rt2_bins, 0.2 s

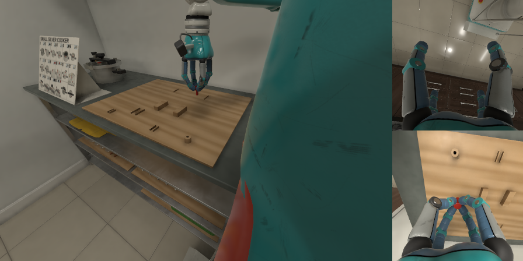R 316 -421 159, 0 0 -100, 78 -62 0, 10, tips 0 -12 123, 12 0 123, 0 12 123, -12 0 123. L 302 298 145, 0 0 -100, -50 -87 0, 126, tips 0 73 123, 73 0 123, 0 -73 123, -73 0 123. Base. Head -60 38. Camera 119 -75 297, 39 -68 -62, -87 -50 0

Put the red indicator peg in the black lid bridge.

0 132 116 133 128 128 128 255 128 128 128 128 128 128 128 128 128 128 128 128 128 128 128 128 128 128 0 128 128 128 128 128 128 128 128 128 128 128 128 128 128 128 128 128
